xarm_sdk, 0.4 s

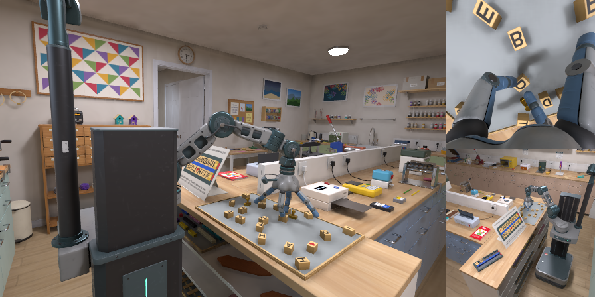R -257 -556 52, 0 0 -100, 37 -93 0, 26, tips 0 -22 158, 124 0 138, 0 22 157, -123 0 138. Base. Camera -800 179 417, 79 -60 -13, -60 -80 3
arm.set_servo_cartesian([-257.1, -556.0, 51.8, -179.8, -0.1, 21.8])
arm.set_gripper_position(137)
arm.move_thumb(0.0, -22.4, 157.5)
arm.move_index(124.1, 0.0, 138.1)
arm.move_middle(0.0, 22.4, 157.2)
arm.move_ring(-123.4, 0.0, 138.3)
base.move(0.0, 0.0, 0.0)

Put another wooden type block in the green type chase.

arm.set_servo_cartesian([-256.7, -556.4, 36.3, -179.9, 0.0, 21.8])
arm.move_index(124.1, 0.0, 137.5)
arm.move_middle(0.0, 22.1, 157.5)
arm.move_ring(-123.6, 0.0, 138.1)
base.move(-0.2, 0.0, 0.0)
